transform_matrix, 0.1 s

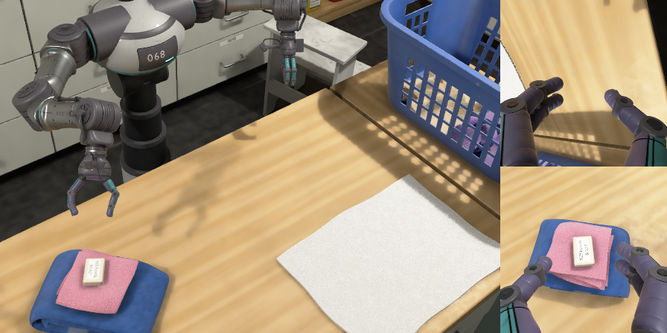R 503 -380 201, 58 -47 -66, -57 -81 8, 50, tips 0 -31 96, 8 30 97, -8 30 97. L 349 220 140, 42 -24 -87, -76 44 -49, 32, tips 0 22 96, 8 -21 97, -8 -21 97. Camera 1234 -649 1076, -53 46 -71, 61 79 5
right matrix: 0.575 -0.575 0.582 0.503 -0.336 -0.815 -0.473 -0.380 0.746 0.076 -0.662 0.201; gripper: 0.050; thumb: 0.000 -0.031 0.096; index: 0.008 0.030 0.097; middle: -0.008 0.030 0.097
left matrix: -0.500 -0.758 0.420 0.349 -0.866 0.436 -0.244 0.220 0.002 -0.485 -0.874 0.140; gripper: 0.032; thumb: 0.000 0.022 0.096; index: 0.008 -0.021 0.097; middle: -0.008 -0.021 0.097

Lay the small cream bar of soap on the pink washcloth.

right matrix: 0.576 -0.575 0.581 0.500 -0.336 -0.814 -0.473 -0.379 0.745 0.078 -0.662 0.209; thumb: 0.000 -0.032 0.096; middle: -0.008 0.030 0.096
left matrix: -0.500 -0.758 0.420 0.349 -0.866 0.437 -0.244 0.221 0.001 -0.485 -0.874 0.139; gripper: 0.033; thumb: 0.000 0.023 0.096
